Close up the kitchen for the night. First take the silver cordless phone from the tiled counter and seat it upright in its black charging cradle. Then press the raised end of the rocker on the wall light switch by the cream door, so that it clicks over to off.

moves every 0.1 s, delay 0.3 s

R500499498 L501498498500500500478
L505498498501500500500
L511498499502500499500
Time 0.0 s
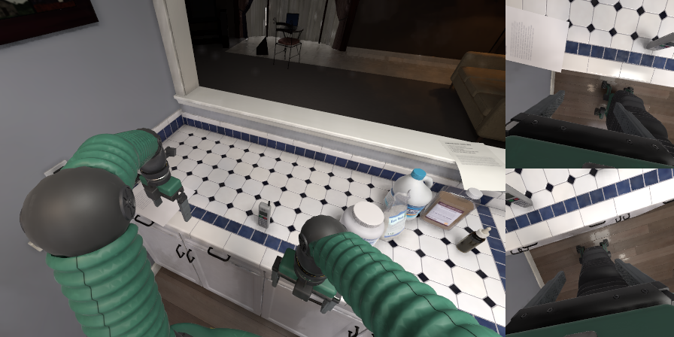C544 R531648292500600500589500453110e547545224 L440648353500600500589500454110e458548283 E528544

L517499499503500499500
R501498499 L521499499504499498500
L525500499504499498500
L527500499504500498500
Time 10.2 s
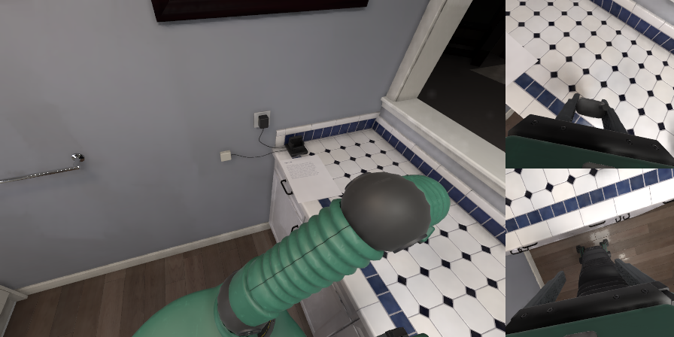C546 R569647249500600500522500402110e528544192 L619664339534589530567500426047e541556286 E577546

L492496522500489500500
L492497521501490500500
L493498519501490500500
L493499518501491500500
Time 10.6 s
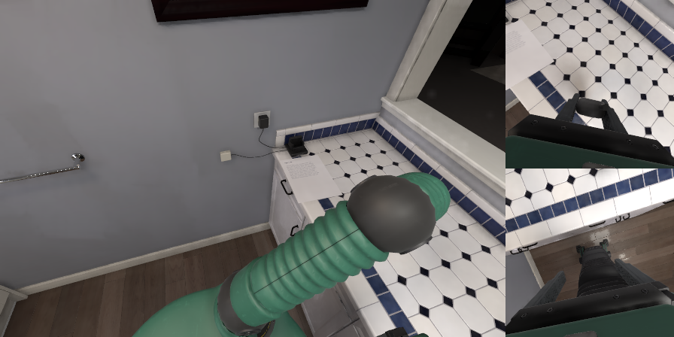C546 R569647249500600500522500402110e528544192 L616663350528589536579500439047e544558287 E577546

L494498517501492499500
L495498514500493500500
L496498511500495500500
L498497506
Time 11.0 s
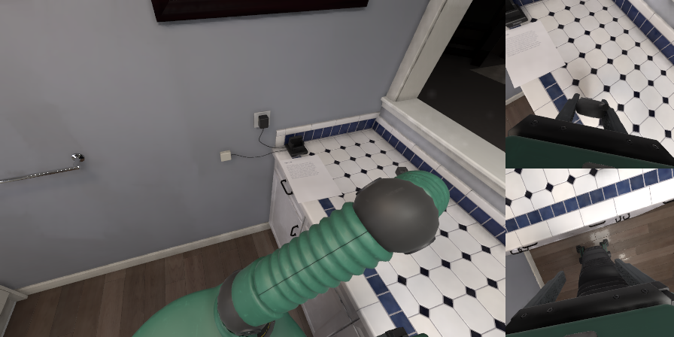C546 R569647249500600500522500402110e528544192 L613664359522589540588500452047e548561288 E577546

hold
hold
hold
hold
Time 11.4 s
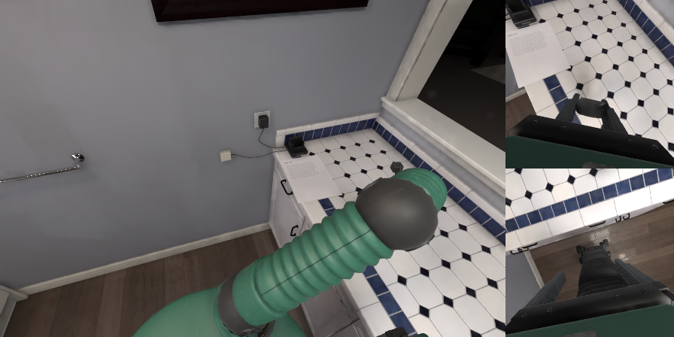C546 R569647249500600500522500402110e528544192 L613664363520589541590500456047e549562289 E577546

L499498499500499500500
B500505500
B499514500
B498524500
B498532500
B498541500
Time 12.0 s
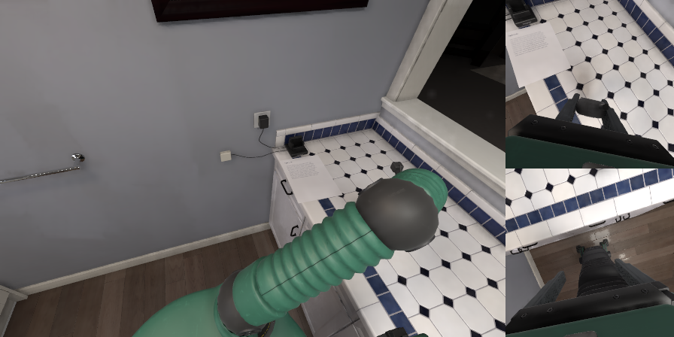C546 R569647249500600500522500402110e528544193 L613663363520589541590500457047e549563290 E577546

L497501506 B497548500
B496554500
B496559500
B496563500
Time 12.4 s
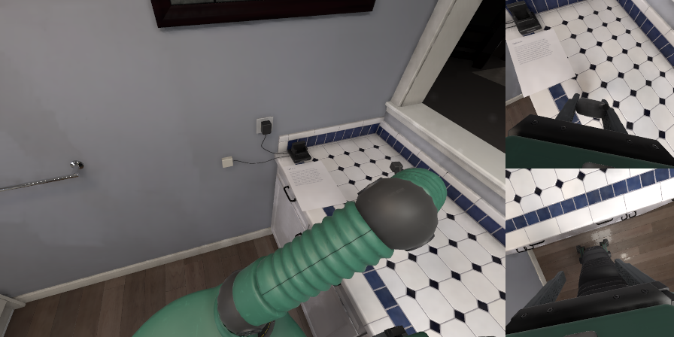C545 R569647251500600500522500402110e528544195 L612663365520589542590500457047e549563293 E577546

B496565501
B496566501
B496566500
B496564500
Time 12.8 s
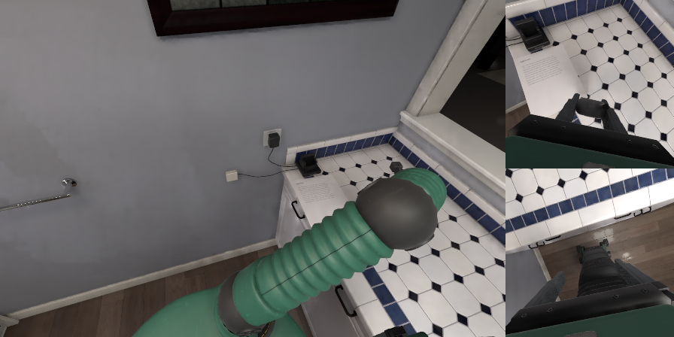C546 R569647249500600500522500402110e527544196 L612663364520589541590500457047e548563294 E577546

B496560500
B497555500
B497549500
B497542500
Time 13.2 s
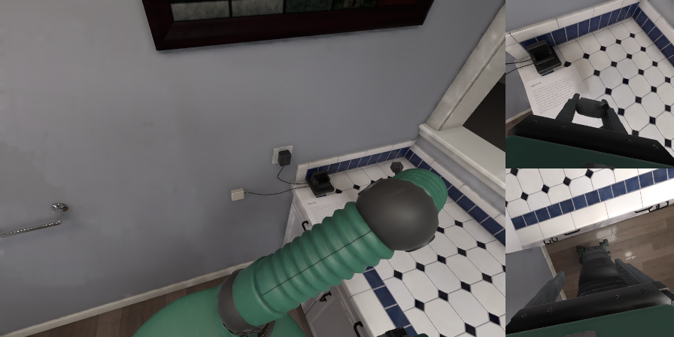C546 R569647249500600500522500402110e528544191 L613664363520589541590500457047e549563289 E577546

B498535500
B498526500
B499516501
B500507501
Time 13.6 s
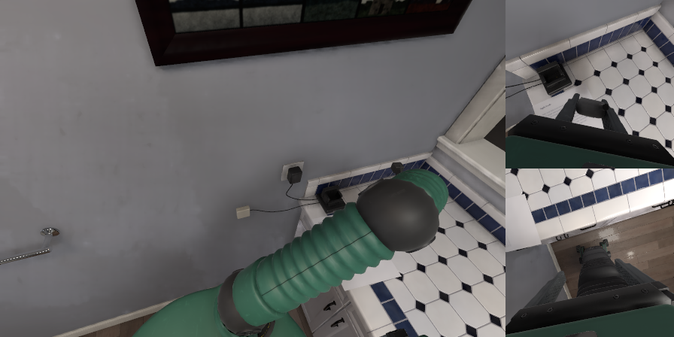C546 R570647247500600499522499402110e528544191 L613664361520589541590500457047e549562288 E577546

hold
hold
hold
hold
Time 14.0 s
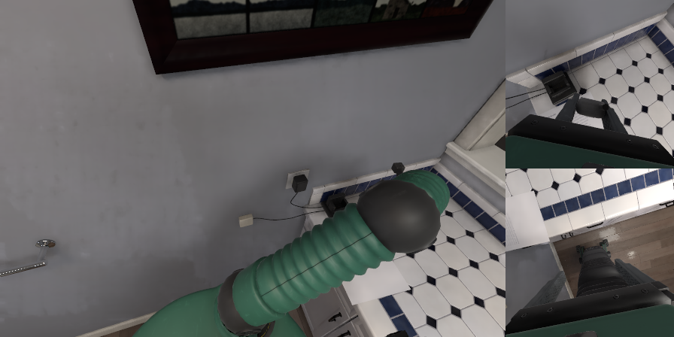C546 R570647247500600499522499402110e528544188 L613664361520589541590500457047e550562285 E577546

hold
hold
hold
hold
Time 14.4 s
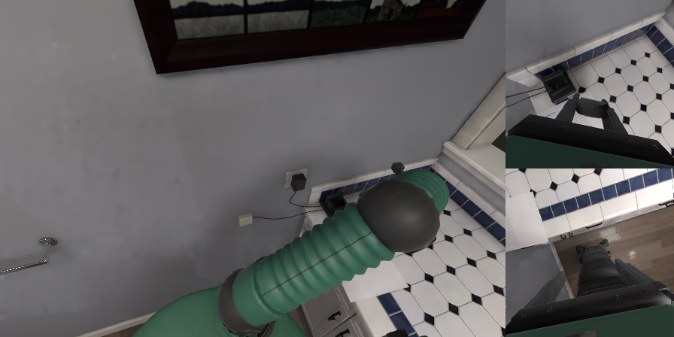C546 R569647249500600500522500402110e528544192 L613663363520589541590500457047e549563290 E577546

hold
L498497498500498500500
L496497499500496500500
L494497500500494500500
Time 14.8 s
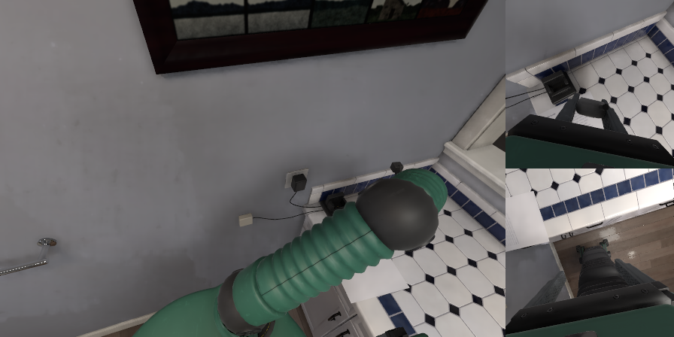C546 R569647249500600500522500402110e528544191 L613664363520589541590500457047e549563289 E577546

L493496500501493500500
L492496502501492500500
L491496502500491500500
L490497504500491500500
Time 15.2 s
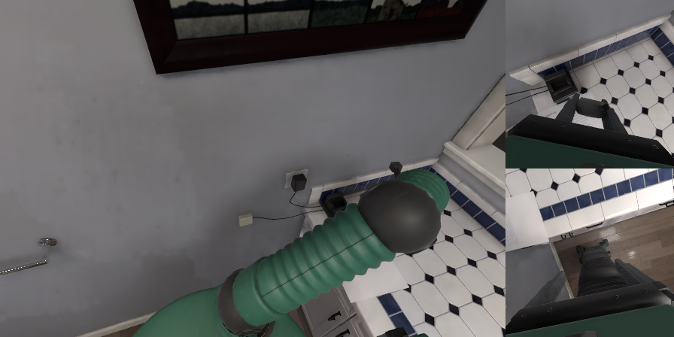C546 R569647249500600500522500402110e528544192 L611664363517589542592500462047e550563288 E577546

L490497506501490500500
L490497508501489500500
L489497509501489499500
L488498510500489500500
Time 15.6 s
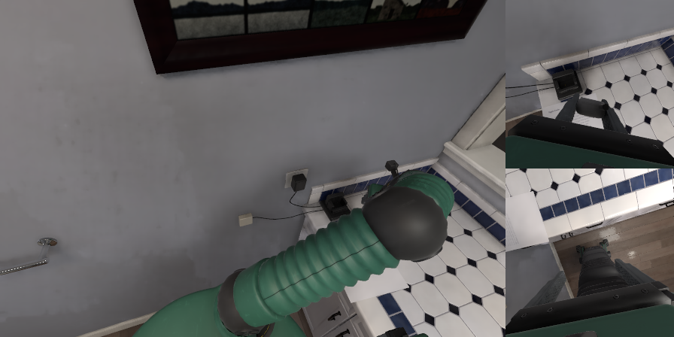C546 R569647249500600500522500402110e528544192 L608663365512589544596500474047e551564286 E577546

L487499511500489500500
L488498512500489500500
L488497512501489500500
L487497511501489500500
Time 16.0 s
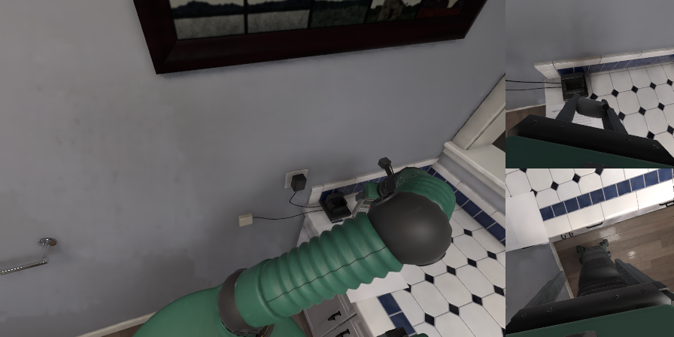C546 R569647249500600500522500402110e528544192 L604663369505589546599500490047e553566286 E577546

L488498511501490500500
L488498513500490500500
L489497514500491499500
L490498515500492499500
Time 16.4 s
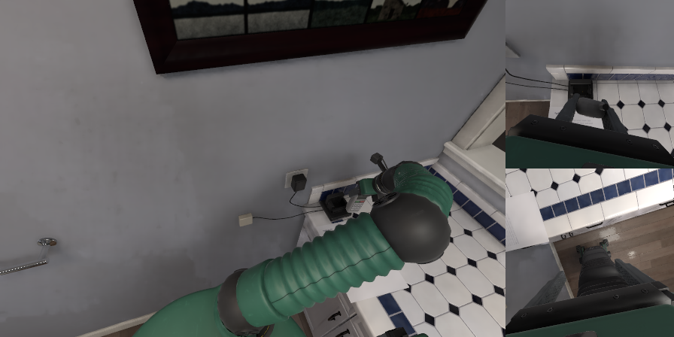C546 R569647249500600500522500402110e528544192 L599663375497589546600500506047e556569288 E577546

L490498514500493500500
L492498512501494500500
L493498510501495500500
hold
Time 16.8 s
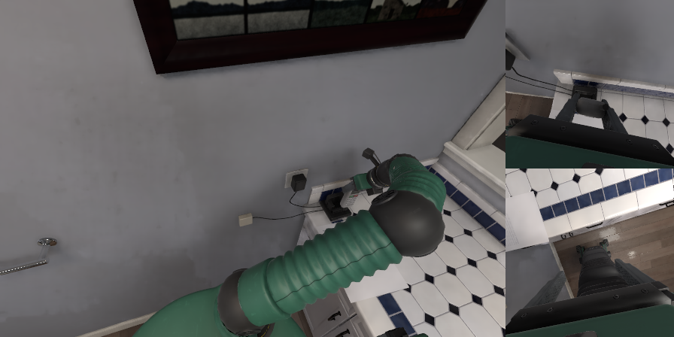C546 R569647249500600500522500402110e528544192 L594663381491589545598499520047e558572291 E577546

L498498500500499500500
hold
hold
L499497499
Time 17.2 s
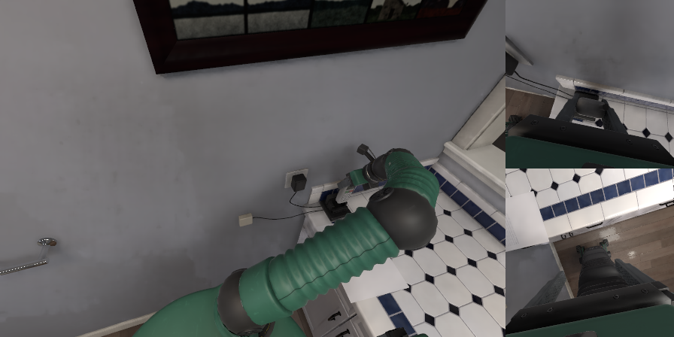C546 R569647249500600500522500402110e528544191 L592663386488589545596499527047e559574294 E577546

hold
L498499499
L497500500
L497501501
L497501501
L497502501
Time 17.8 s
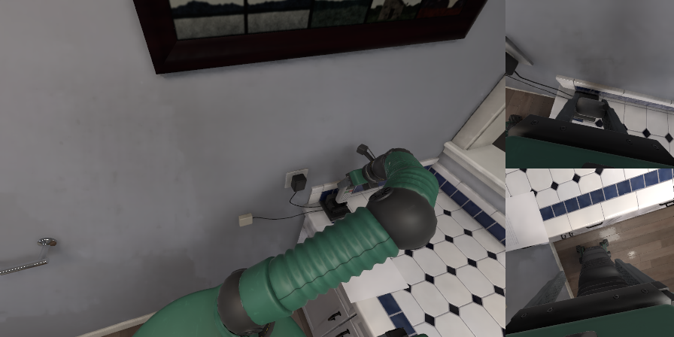C546 R569647249500600500522500402110e528544191 L592663386488589545596500527047e559574295 E577546

L498503500
L498503500
L498503499
L499504499
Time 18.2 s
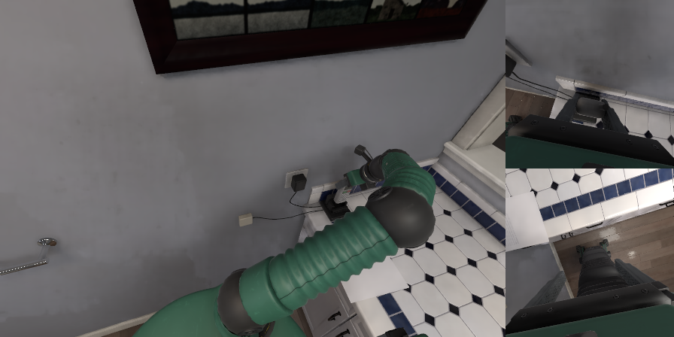C546 R569647249500600500522500402110e528544191 L591665387488589545596500527047e559575295 E577546

L500504500
L499504500
L499503500
L499501499
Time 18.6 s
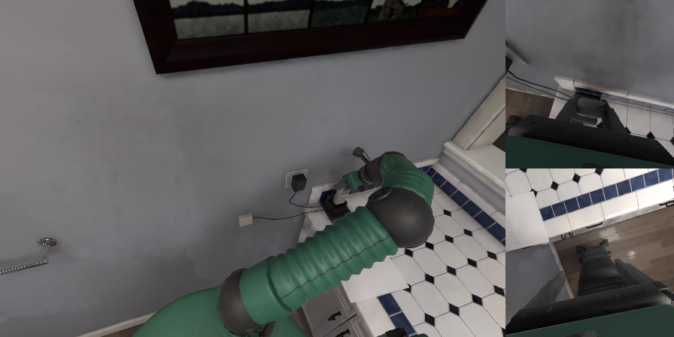C546 R569647249500600500522500402110e528544191 L591668388488589545596500527047e560576296 E577546

L499500498
hold
L499499498
hold
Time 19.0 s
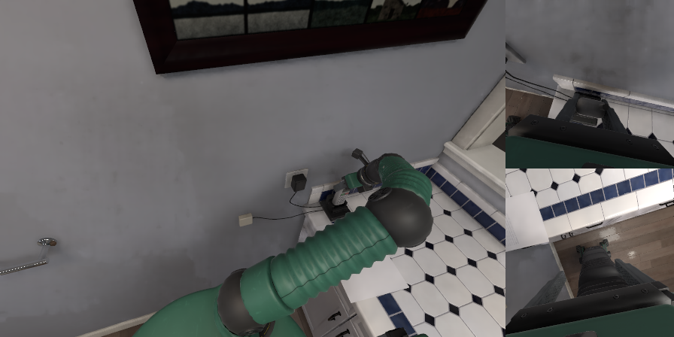C546 R569647249500600500522500402110e528544191 L590670388488589545596500527047e560577297 E577546

hold
L499498498
L499500498
L500501498
L500502499
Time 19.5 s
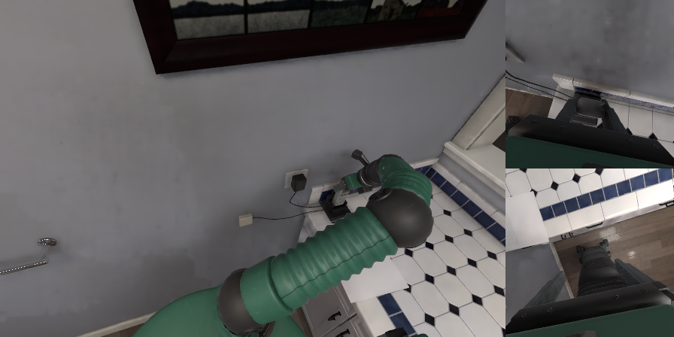C546 R569647249500600500522500402110e528544191 L591670388488589545596500527047e560577297 E577546

L499503499
L499503499
L499503499
L499502498
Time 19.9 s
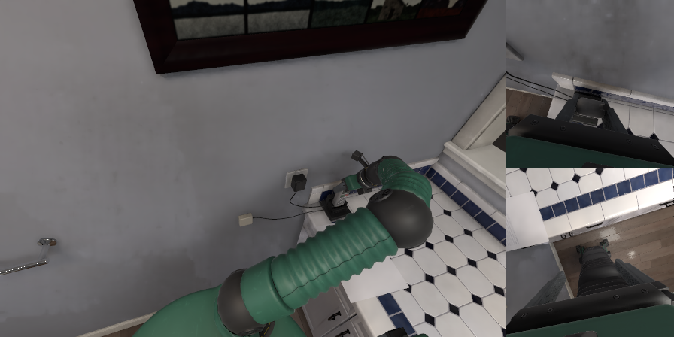C546 R569647249500600500522500402110e528544191 L591672388488589545596500527047e561578297 E577546

L499502498
L499503498
L498503499
L498501499
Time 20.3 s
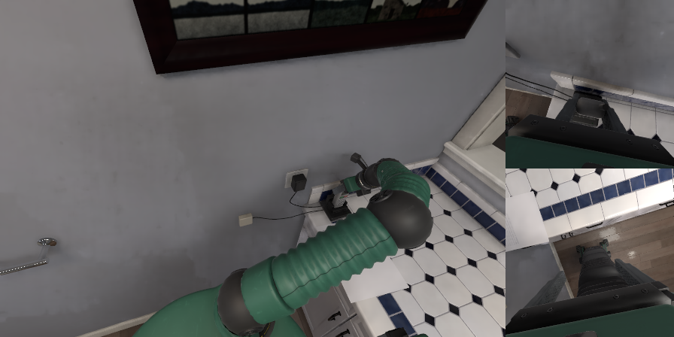C546 R569647249500600500522500402110e528544191 L591675388488589545596500527047e562579297 E577546

L499499499
hold
hold
L499498498
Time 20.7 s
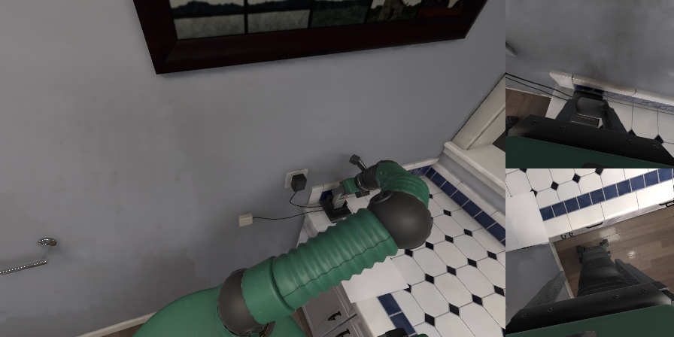C546 R569647249500600500522500402110e528544191 L590676388488589545596500527047e562580297 E577546

L499499498
L499499498
L499500498
L499501498
L499501499
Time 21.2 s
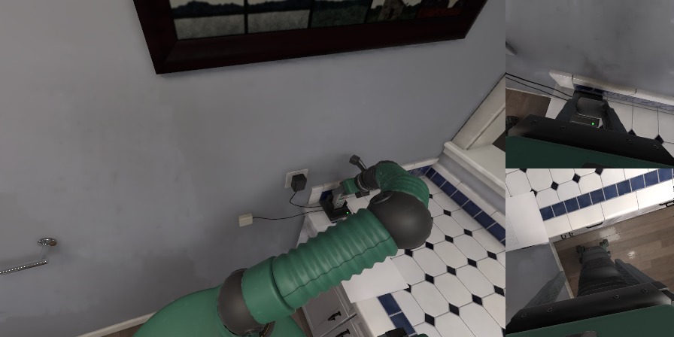C546 R569647249500600500522500402110e528544191 L591676388488589545596500527047e562580297 E577546

hold
hold
L499502499500500500536
hold
hold
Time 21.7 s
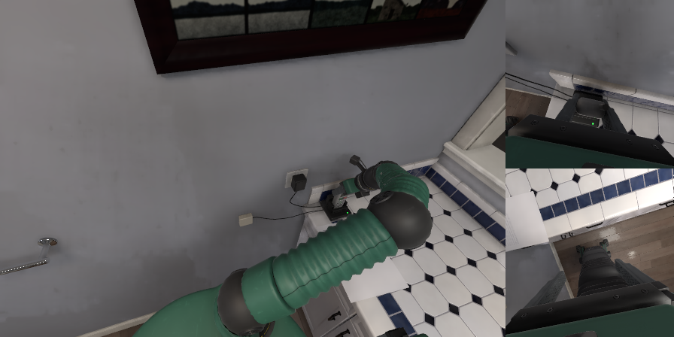C546 R570647249500600500522500402110e528544192 L591676388488589545596500527047e562580298 E577546

hold
hold
hold
hold
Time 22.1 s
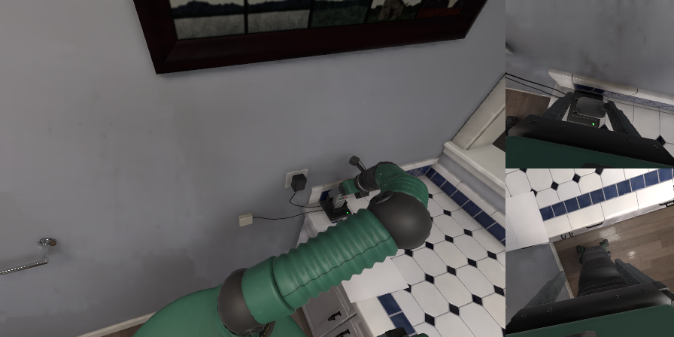C546 R569647249500600500522500402110e528544192 L590678388488589545596500527083e562581298 E577546

hold
L500492496
L500485493
L500482492
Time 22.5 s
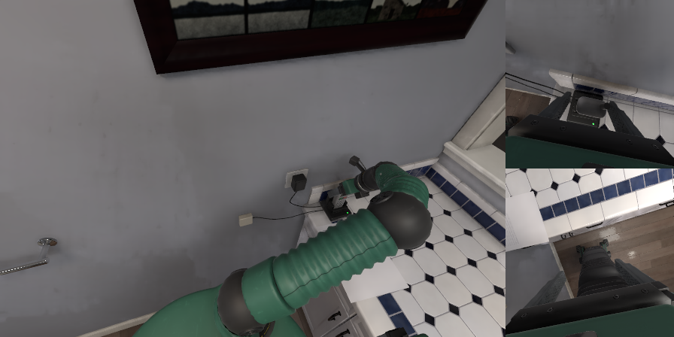C546 R569647249500600500522500402110e528544192 L591677388488589545596500527083e562581298 E577546

L501481492
L501480490
L501479488
L501479485
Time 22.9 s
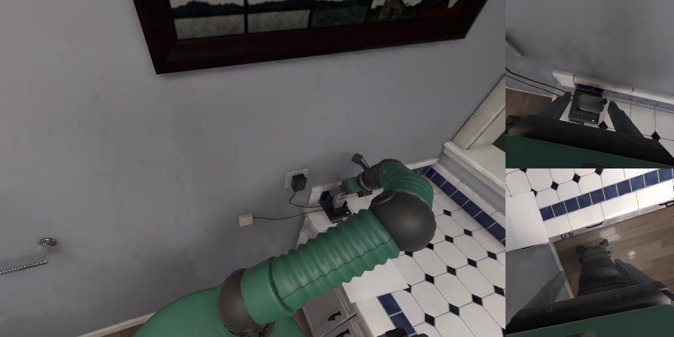C546 R569647249500600500522500402110e528544192 L591672386488589545596499527083e561578296 E577546

L501478483500501500500
L502477479499502500500
L502476476498504500500
L503478474498506500500
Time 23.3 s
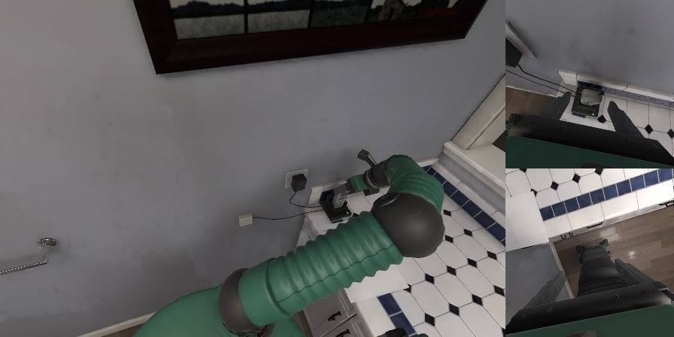C546 R569647249500600500522500402110e528544192 L592663380489589545596499526083e558572290 E577546

L503481472497507500500
L503486473497508500500
L503491475497509500500
L502494476498509500500
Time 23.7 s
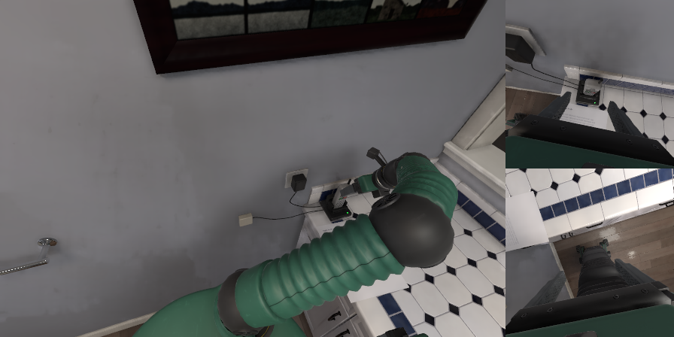C546 R569647249500600500522500402110e528544192 L594654369492590543598499518083e552564284 E577546

L500495477498508501500
L500494477497509501500
L499493476497510501500
L496493475497510501500
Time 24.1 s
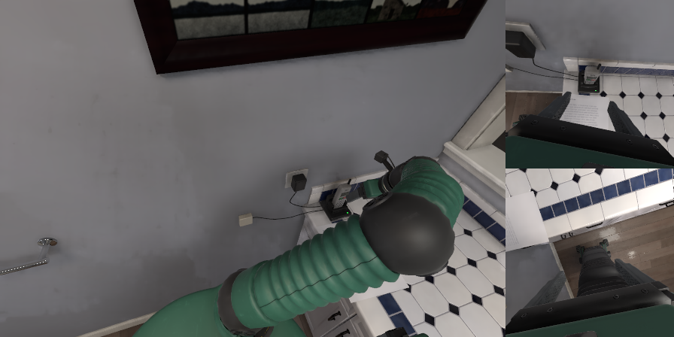C546 R569647249500600500522500402110e528544192 L595652360498591541600500507083e547559281 E577546

L494495475497510501500
L494496475497511501500
L494496475497512501500
L493496475497511501500
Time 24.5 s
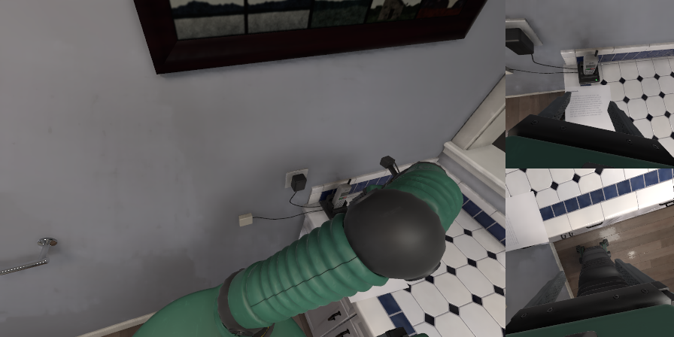C546 R569647249500600500522500402110e528544192 L594650351502593537600501492083e540555278 E577546

L491496475497512501500
L490496475497512501500
L489496475497512501500
L489497476497513502500
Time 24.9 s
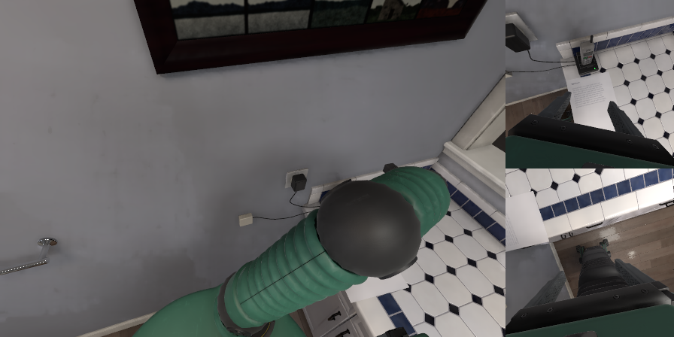C546 R570647249500600500522500402110e528544192 L592649341507594533597501475083e531550277 E577546

L489497477497513502500
L488497479498512502500
L488497479498513502500
L487497480497513502500
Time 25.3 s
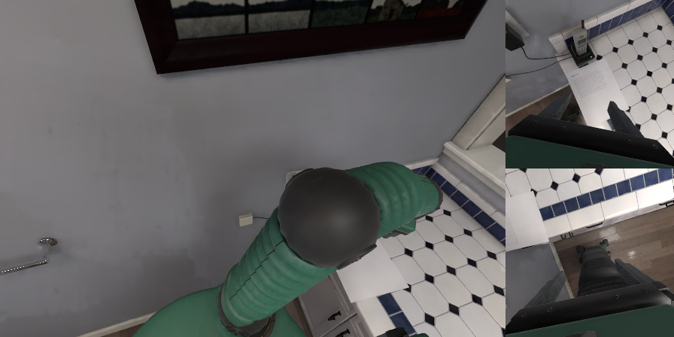C546 R570647249500600500522500402110e528544192 L587648331511596527590502456083e520546278 E577546

L486497482497512502500
L486498483497512501500
L486498483498512501500
L486498484498512502500
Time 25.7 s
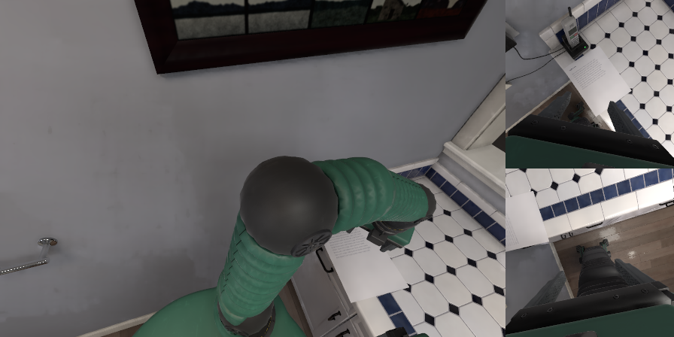C546 R570647249500600500522500402110e528544192 L582647322514597522580502440083e511544280 E577546

L487498484498512502500
L488497485498511502500
L488497487498510501500
L488498489498509501500
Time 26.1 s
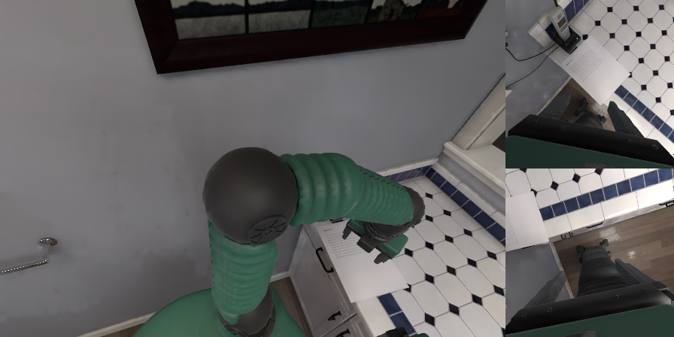C546 R570647249500600500522500402110e529544192 L577647316515598516568502426083e502543283 E577546

L488498490498508501500
L489499490499508502500
L492499491499507501500
L495498494
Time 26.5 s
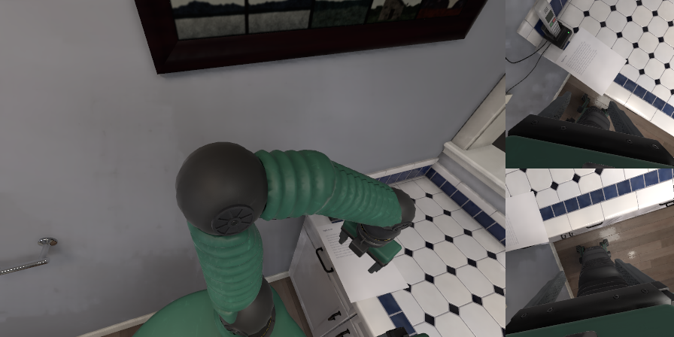C546 R570647249500600500522500402110e529544192 L572647311516598511556500417083e495543285 E577546

hold
hold
L499499499
hold
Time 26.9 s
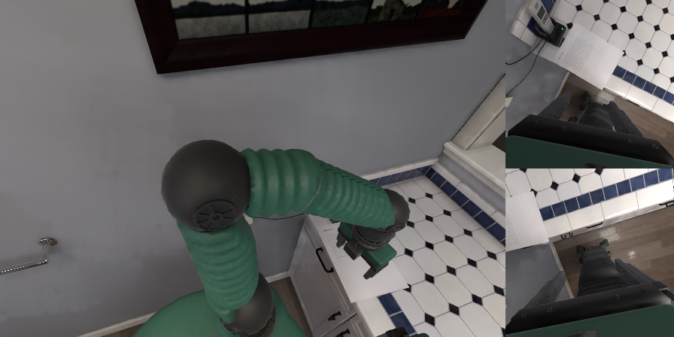C546 R570647249500600500522500402110e529544192 L570647308516598509549500413083e491544286 E577546

hold
E496499
E483498
E464495
E441492
E419488
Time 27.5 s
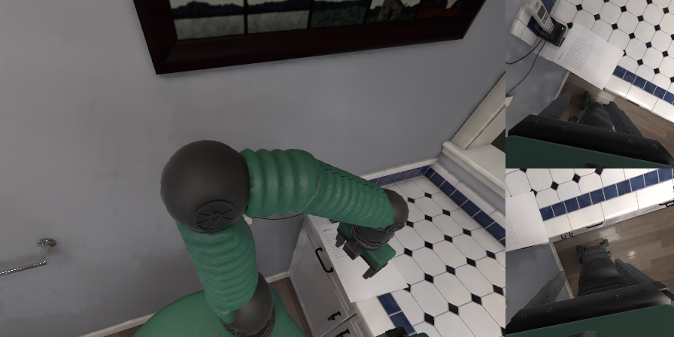C546 R570647249500600500523500403110e529544192 L569647309515598509551500414083e490544286 E577546

E397485
E377483
E360481
E346479
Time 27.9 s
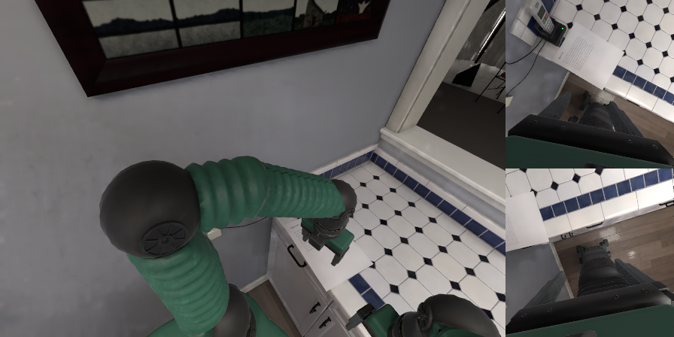C543 R561648266500600500548500412110e538545200 L545648323512598513572500431083e475545280 E561543

E335477
E327475
E322475
E321475
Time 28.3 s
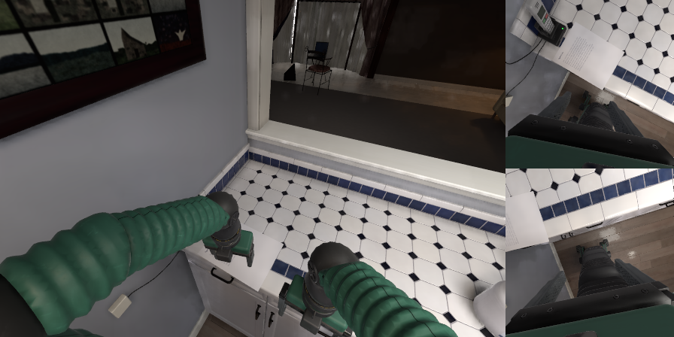C538 R528650293500600500590500457110e547547225 L480650329503598518599500486083e450547253 E525539

E324475
E331476
E341478
E355480
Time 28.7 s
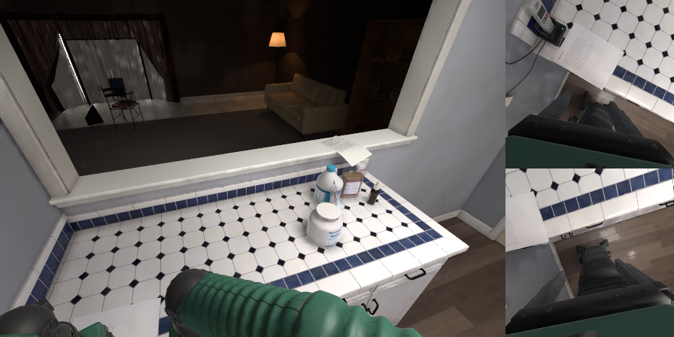C531 R467653287500600500590500544110e532550260 L410652273488598513573500568083e449550201 E474531

E371482
E389484
E410487
E433491
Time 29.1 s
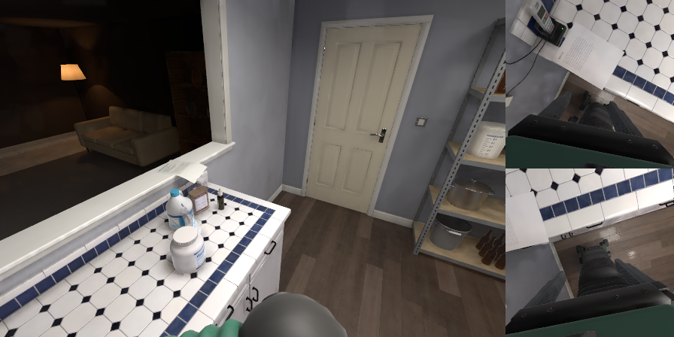C526 R437655251500600500543500590110e505552270 L401655204482598503514500599083e476552173 E435526

E457494
hold
hold
hold
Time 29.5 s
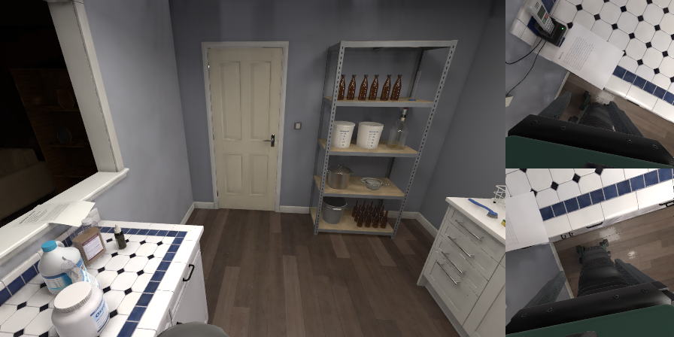C523 R433656229500600500512500599110e491553268 L413656172483598497482500598083e494553167 E417523

hold
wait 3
E507501
E526505
E556511
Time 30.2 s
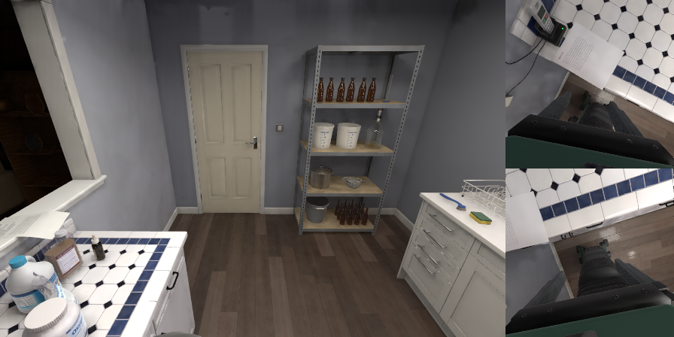C523 R433657225500600500507500600110e488553268 L416656168483598496477500597083e497553167 E414523

E587517
E615522
E636526
E647528
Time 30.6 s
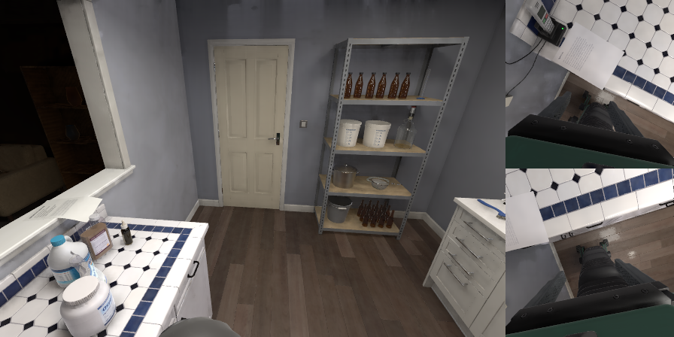C524 R433656235500600500522500598110e495553269 L408655181482598499492500600083e489552168 E423525

E647528
E636526
E616523
E588517
